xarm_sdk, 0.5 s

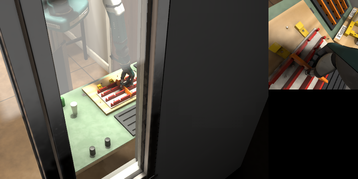R 495 -76 30, -12 -54 -83, 54 67 -51, 4, tips 14 27 126, 21 44 117, 4 48 119. Base. Camera 1104 -1374 1257, -29 69 -66, 92 39 1
arm.set_servo_cartesian([494.6, -76.1, 30.1, -148.5, 12.1, 148.8])
arm.set_gripper_position(33)
arm.move_thumb(13.6, 27.1, 126.1)
arm.move_index(21.3, 44.2, 117.2)
arm.move_middle(4.4, 47.5, 119.1)
base.move(0.0, 0.0, 0.0)

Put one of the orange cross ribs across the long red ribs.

arm.set_servo_cartesian([494.6, -76.8, 25.0, -148.5, 12.1, 148.9])
arm.set_gripper_position(0)
arm.move_thumb(13.6, 33.5, 125.2)
arm.move_index(20.4, 42.2, 116.3)
arm.move_middle(4.6, 46.4, 117.8)
